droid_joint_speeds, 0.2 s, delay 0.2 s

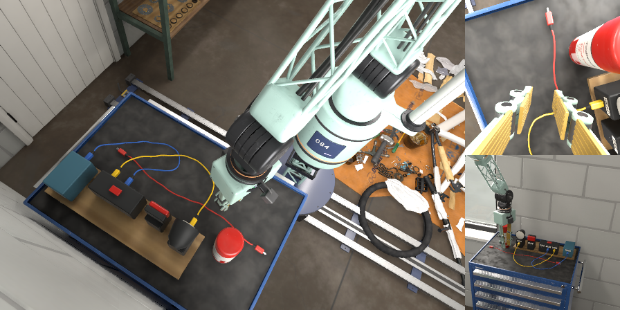R joints 19 22 124 -2 33 -82, 586 -196 1060, 1 -2 -100, 91 -41 2, 38. Torso joints 155. Camera 832 -154 1825, -42 -12 -90, -49 86 12

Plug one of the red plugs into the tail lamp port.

[-0.39, 0.09, -0.08, 0.04, -0.03, -0.21, 0.78, 0.000]
